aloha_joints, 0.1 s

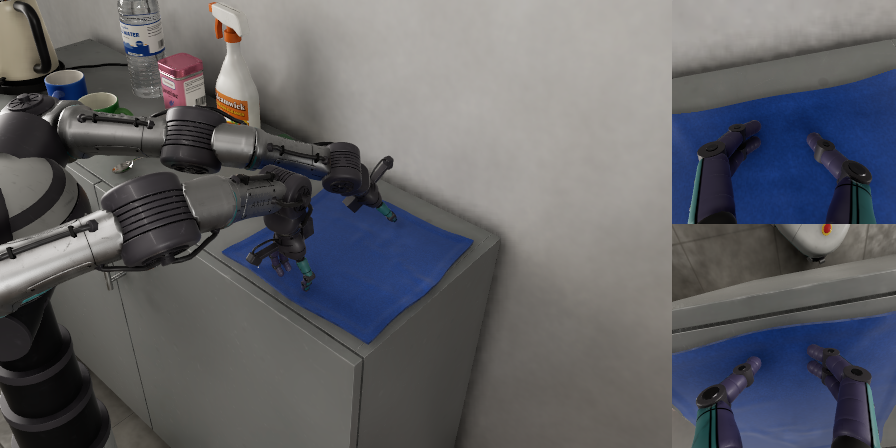R joints 109 -11 50 61 -49 -57 -75, 392 61 879, 8 12 -99, -65 76 4, 37, tips 0 -25 96, 8 24 97, -8 24 97. L joints 98 -18 -43 41 18 -37 128, 547 229 881, 48 43 -76, 54 -83 -13, 37, tips 0 25 96, 8 -24 97, -8 -24 97. Torso joints 283. Camera 398 -678 1536, 6 80 -60, 100 -6 2
[1.707, -0.310, -0.756, 0.723, 0.308, -0.645, 2.231, 0.45, 0.000, 0.025, 0.096, 0.008, -0.024, 0.097, -0.008, -0.024, 0.097, 1.905, -0.186, 0.880, 1.068, -0.860, -1.000, -1.302, 0.45, 0.000, -0.025, 0.096, 0.008, 0.024, 0.097, -0.008, 0.024, 0.097, 0.283]

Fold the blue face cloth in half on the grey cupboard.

[1.701, -0.308, -0.758, 0.718, 0.308, -0.646, 2.234, 0.45, 0.000, 0.025, 0.096, 0.008, -0.024, 0.096, -0.008, -0.024, 0.096, 1.902, -0.187, 0.878, 1.068, -0.861, -0.997, -1.301, 0.45, 0.000, -0.025, 0.096, 0.008, 0.024, 0.097, -0.008, 0.024, 0.097, 0.283]
